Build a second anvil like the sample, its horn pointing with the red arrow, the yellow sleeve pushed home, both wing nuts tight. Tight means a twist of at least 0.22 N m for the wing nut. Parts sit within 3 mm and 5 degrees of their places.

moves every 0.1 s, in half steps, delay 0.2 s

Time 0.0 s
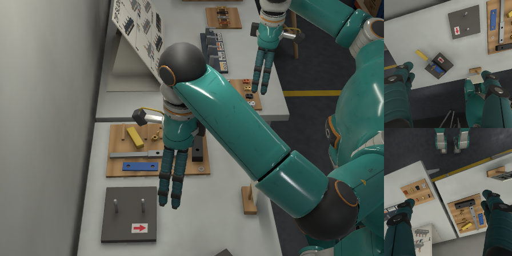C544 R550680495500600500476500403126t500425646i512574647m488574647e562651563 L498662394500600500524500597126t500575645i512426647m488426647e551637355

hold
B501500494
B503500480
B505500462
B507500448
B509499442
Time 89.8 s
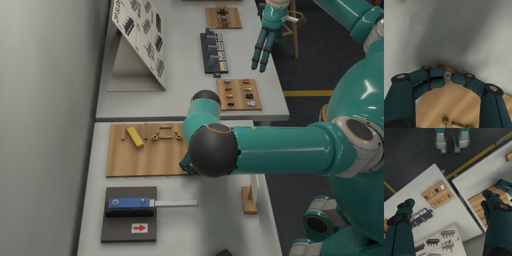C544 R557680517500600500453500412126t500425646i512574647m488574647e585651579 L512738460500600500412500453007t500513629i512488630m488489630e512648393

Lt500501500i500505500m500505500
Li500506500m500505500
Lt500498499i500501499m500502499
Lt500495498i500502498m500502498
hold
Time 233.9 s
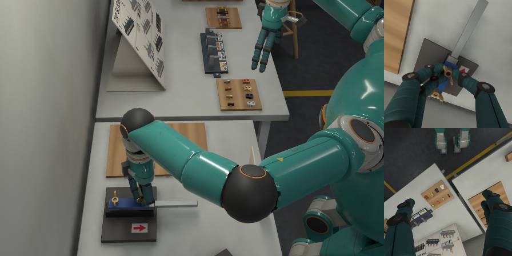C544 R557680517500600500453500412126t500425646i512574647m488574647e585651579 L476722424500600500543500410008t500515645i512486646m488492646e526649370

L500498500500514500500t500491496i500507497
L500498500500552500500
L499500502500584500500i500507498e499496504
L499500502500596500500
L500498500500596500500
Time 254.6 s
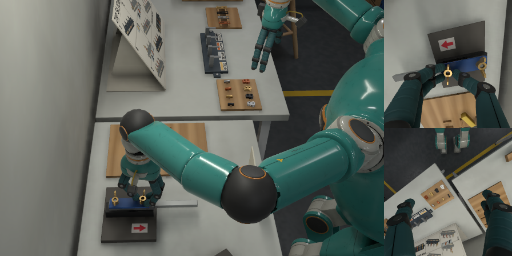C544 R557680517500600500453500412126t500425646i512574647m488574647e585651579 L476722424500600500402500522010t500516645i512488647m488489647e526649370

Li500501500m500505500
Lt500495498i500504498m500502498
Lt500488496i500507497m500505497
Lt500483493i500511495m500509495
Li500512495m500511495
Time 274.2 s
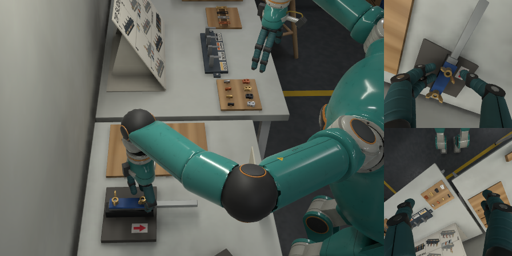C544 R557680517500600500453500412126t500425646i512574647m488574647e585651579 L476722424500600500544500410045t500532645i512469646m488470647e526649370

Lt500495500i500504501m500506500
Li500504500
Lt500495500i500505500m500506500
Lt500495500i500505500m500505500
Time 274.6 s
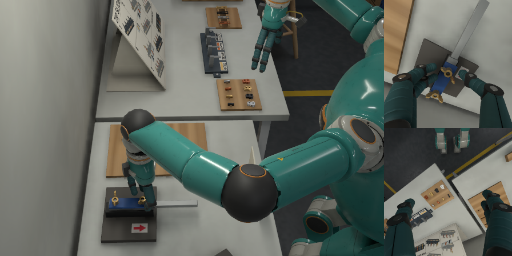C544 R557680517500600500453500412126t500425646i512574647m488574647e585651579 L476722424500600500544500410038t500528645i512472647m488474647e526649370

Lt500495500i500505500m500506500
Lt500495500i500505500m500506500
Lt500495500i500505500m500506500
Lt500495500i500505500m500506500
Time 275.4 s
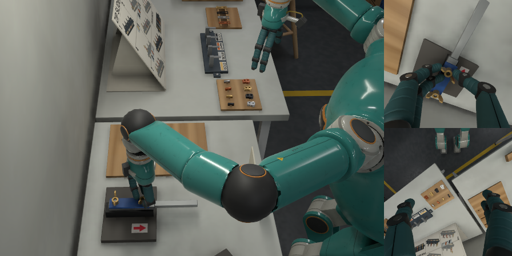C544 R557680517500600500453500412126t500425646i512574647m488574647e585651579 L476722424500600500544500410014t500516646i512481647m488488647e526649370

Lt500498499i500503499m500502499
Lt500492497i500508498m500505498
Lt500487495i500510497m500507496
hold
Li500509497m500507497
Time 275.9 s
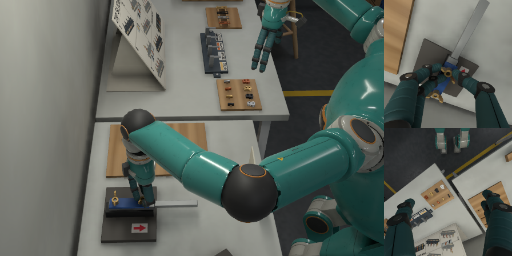C544 R557680517500600500453500412126t500425646i512574647m488574647e585651579 L476722424500600500544500410011t500515645i512482647m488491647e526649370

L500498500500504500500
L500498500500536500500
L497498501500576500500
L497498501500594500500
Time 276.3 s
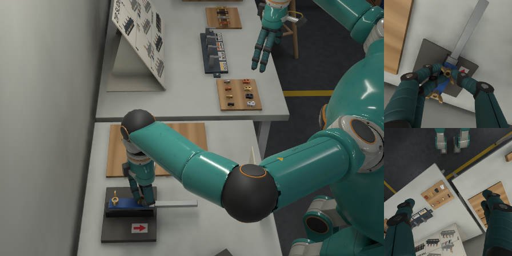C544 R557680517500600500453500412126t500425646i512574647m488574647e585651579 L476722424500600500543500410010t500514645i512482647m488491646e526649370

L499498502500596500500i500510496m500507497
L499498502500596500500t500487495m500508497e502494501
L499498502500596500500t500486494i500511496m500509496
L499498502500596500500t500485493i500511496
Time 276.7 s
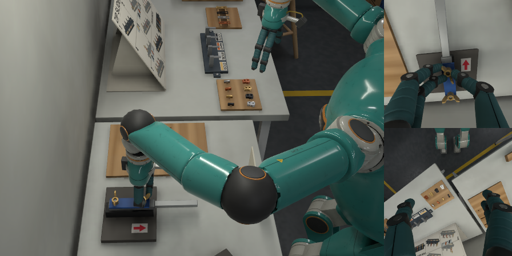C544 R557680517500600500453500412126t500425646i512574647m488574647e585651579 L476722424500600500480500402009t500514645i512483647m488492646e526650370

L501500503500598500500i500509497
L502500501500598500500
L504500501500596500500i500507498
L504498499498596499500m500505498
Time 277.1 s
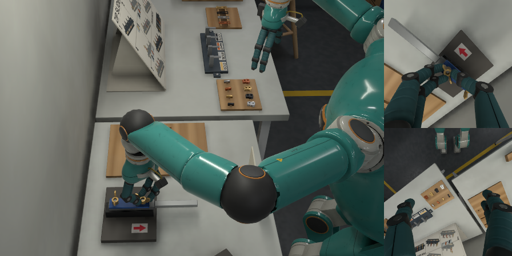C544 R556680517500600500453500412126t500425646i512574647m488574647e585651579 L475722424500600500419500441005t500513645i512486645m488494645e526649370

L505500498498598499500e502494501
L503500497501596498500t500486494i500508497
L503498497501596498500
L503500497498596499500
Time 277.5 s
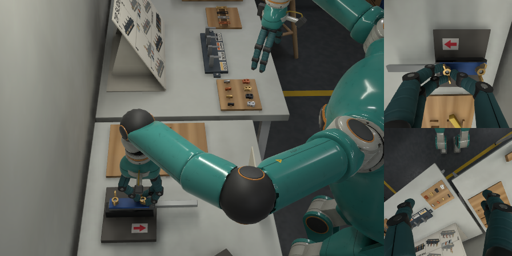C544 R556680517500600500453500412126t500425646i512574647m488574647e585651579 L475722424500600500401500511004t500512644i512487646m488495645e525649370

L501500496497596501500
L501500496500596500500
L499498496500596500500
L499498496500596500500
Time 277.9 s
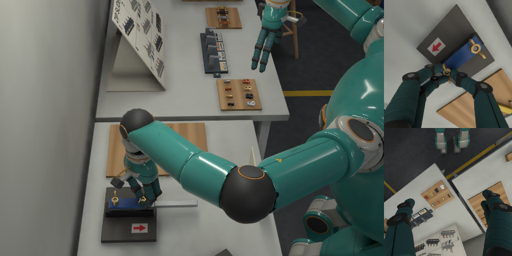C544 R557680517500600500453500412126t500425646i512574647m488574647e585651579 L476722424500600500441500580004t500512645i512486646m488494645e525650370

L499500497500596500500e502494501
L497500497500596500500
L497498497499596502500
L497498497499596502500
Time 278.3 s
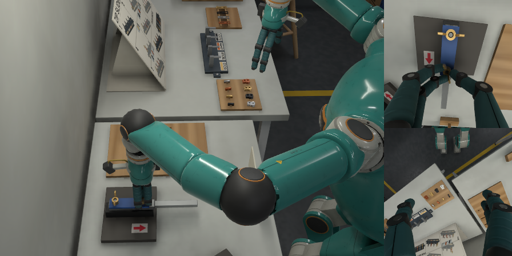C544 R557680517500600500453500412126t500425646i512574647m488574647e585651579 L476722424501600500510500600004t500511645i512486646m488494645e525650370

L496498499500598500500
L496498499500596500500
L496498499502596501500
L496498501502596501500e502494501
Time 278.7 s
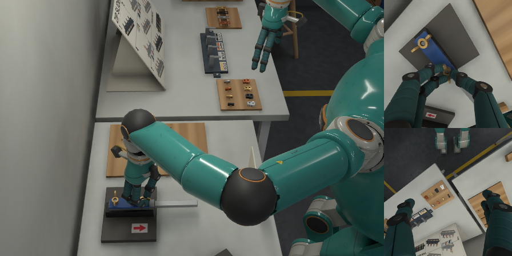C544 R557680517500600500453500412126t500425646i512574647m488574647e585651579 L476722424500600499568500573004t500512645i512486646m488494645e525651370

L496498501500598500500
L495498502500598500500
L497498503502596501500
L499498504502596501500
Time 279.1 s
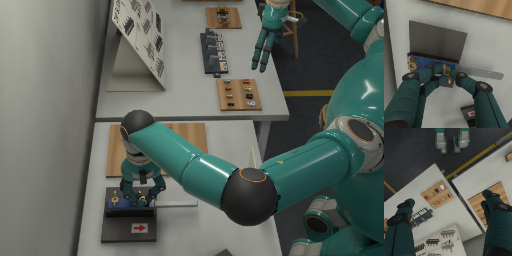C544 R557680517500600500453500412126t500425646i512574647m488574647e585651579 L476722423500600500600500509004t500512645i512486646m488494645e526650370

L499498504500592500500
L499498504500560500500
hold
L501498504502504501500
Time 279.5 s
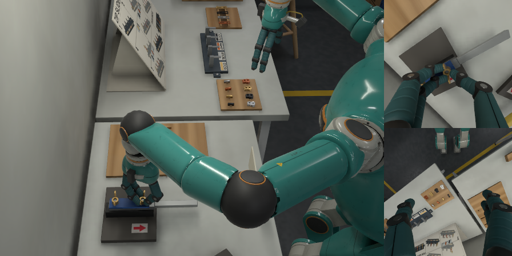C544 R556680516500600500453500412126t500425646i512574647m488574647e585651579 L476722423500600500581500441004t500512645i512486646m488494645e526651369

hold
L500498506500500500500
hold
hold
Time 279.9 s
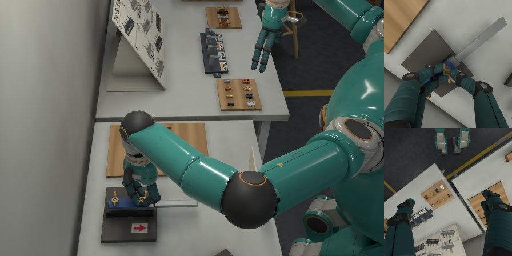C544 R557680516500600500453500412126t500425646i512574647m488574647e585651579 L476722423500600500574500433004t500512645i512486646m488494645e526651369

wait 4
Lt500488495i500506498m500505499
Lt500495498i500503499m500502499
Lt500501500i500499500m500499500
Lt500502500i500498500m500498500
Lt500502499i500497500m500496500
Lt500503499i500495500m500495500
Lt500510500i500489501m500484501
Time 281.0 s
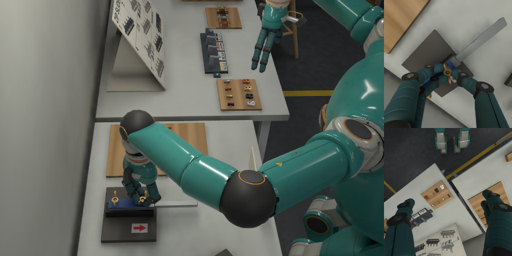C544 R557680517500600500453500412126t500425646i512574647m488574647e585651579 L476722423500600500574500433008t500515645i512485646m488494645e525651369

L502500501t500518500i500484501m500480501
Lt500514501i500489501m500481501
Lt500507500m500489500
Lm500495500
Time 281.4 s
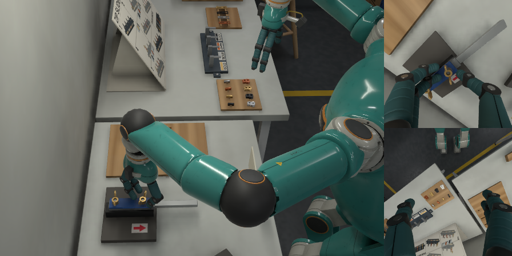C544 R557680517500600500453500412126t500425646i512574647m488574647e585651579 L476722424500600500574500433040t500530645i512471647m488474646e525651369

hold
L500500500500498500500
L500500500500466500500
L500500500500426500500
L500500500500408500500e502494501
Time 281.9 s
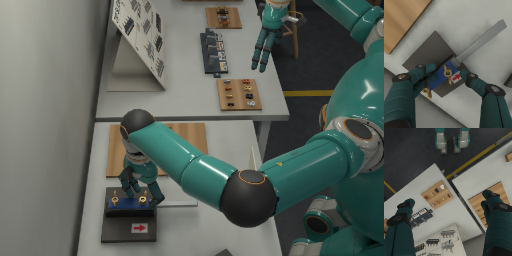C544 R557680517500600500453500412126t500425646i512574647m488574647e585651579 L476722424500600500577500436044t500532645i512470647m488470646e525651369

L500502500500404500500
L499500502500404500500
L498500499500404500500
L498500499500402500500
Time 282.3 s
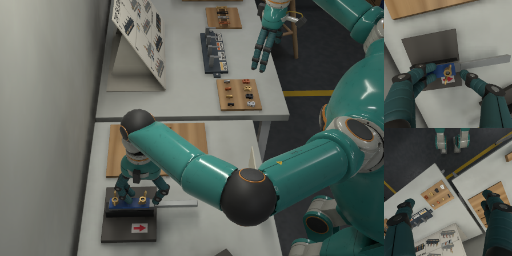C544 R557680517500600500453500412126t500425646i512574647m488574647e585651579 L476722424500600500600500500045t500532645i512470647m488470646e525651370

L500500500500402500500
L500500500500402500500e502494501
L500500500500402500500
L500498500500404500500
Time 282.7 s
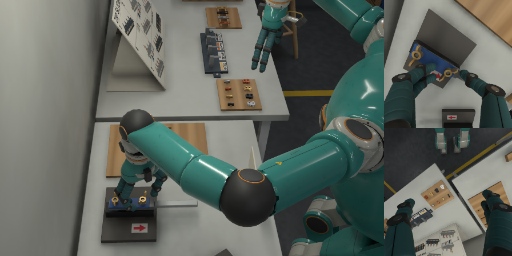C544 R557680517500600500453500412126t500425646i512574647m488574647e585651579 L476722424500600500573500568045t500532645i512470647m488470646e525651370

L500500500500404500500
L500500500500402500500
L500500500500402500500e501492503
L500500500500404500500
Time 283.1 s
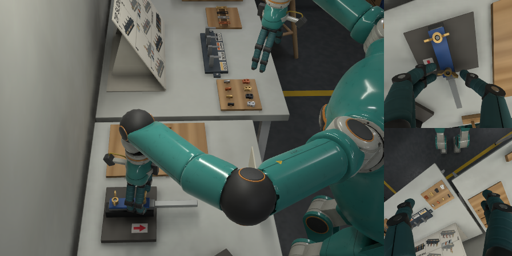C544 R557680517500600500453500412126t500425646i512574647m488574647e585651579 L475722424500600500508500600045t500532645i512470647m488470646e525651370

L500498500500404500500
L501500498498402499500
L500500500500404500500
L500502500500424500500
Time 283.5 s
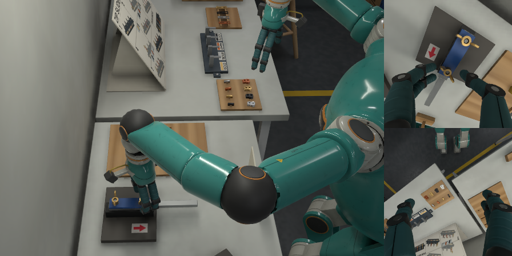C544 R557680517500600500453500412126t500425646i512574647m488574647e585651579 L476722424500600500446500584045t500532645i512470647m488470646e526650370

L500502500500450500500
L500500500500474500500
hold
L500500500500498500500
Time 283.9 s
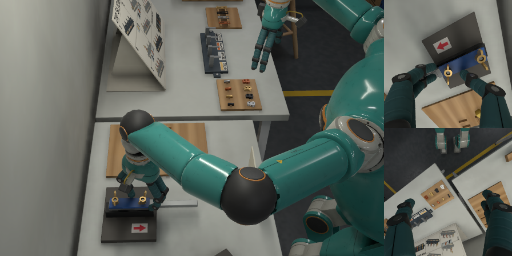C544 R557680517500600500453500412126t500425646i512574647m488574647e585651579 L476722424500600500408500539045t500532645i512470647m488470646e526650370

Lt500498500i500503499m500502500
Lt500495500i500506499m500504500
Li500505500
Lt500495500i500504500m500504500
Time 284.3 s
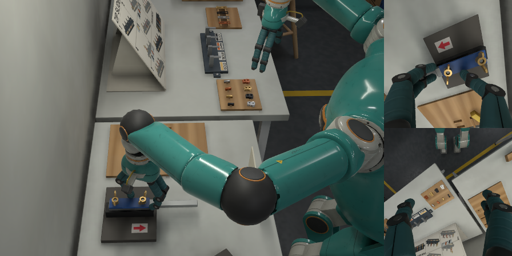C544 R557680517500600500453500412126t500425646i512574647m488574647e585651579 L476722424500600500407500537043t500531645i512471646m488471646e526650370

Lt500496500i500504500m500504500
Lt500496500i500505500m500504500
Lt500496500m500504500
Lt500496500i500504500m500504500
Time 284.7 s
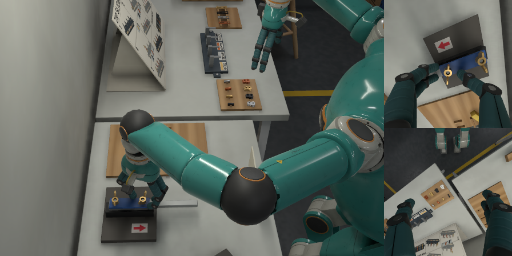C544 R557680517500600500453500412126t500425646i512574647m488574647e585651579 L476722424500600500407500538031t500525645i512477646m488475646e526650370

Lt500496500i500504500m500504500
Lt500496500i500504500m500504500
Lt500496500i500504500m500504500
Lt500496500i500504500m500504500
